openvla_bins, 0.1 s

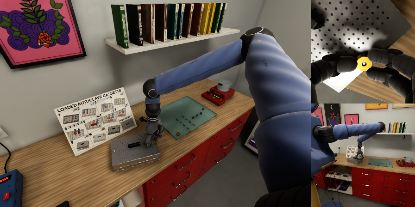R -13 224 851, 0 81 58, 56 -49 67, 14, tips 0 -20 158, 15 16 160, -15 16 160. Base. Camera 754, 0 -81 -59

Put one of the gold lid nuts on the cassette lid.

128 129 129 128 128 128 0 128 128 128 128 128 128 128 128 128 128 128 128
